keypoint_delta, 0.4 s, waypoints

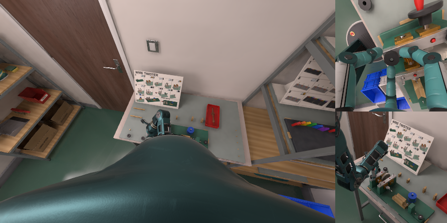R -90 794 265, 0 100 0, 89 0 46, 37, tips 0 -27 152, 23 13 152, -23 13 152. Base. Camera 919, 0 87 50, 100 0 0

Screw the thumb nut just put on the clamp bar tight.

R500500501511500504490500493t500507500i494497500m505497500 B500500500
